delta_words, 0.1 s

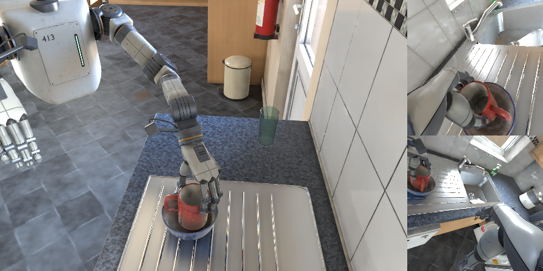R -369 416 521, 0 100 0, 63 0 -77, 96, tips 15 -12 123, 21 106 124, 4 106 125, -13 107 122, -28 104 102. L -29 600 533, -19 97 -17, -67 0 74, 68, tips 16 -6 125, 21 -89 125, 4 -90 125, -13 -85 122, -27 -83 111. Camera 706, 0 60 80, 100 0 0

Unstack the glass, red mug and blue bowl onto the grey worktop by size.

R right 0 L up 24 tipaway 0 close 14t502467495i500517499m500511499r500504500l499496498
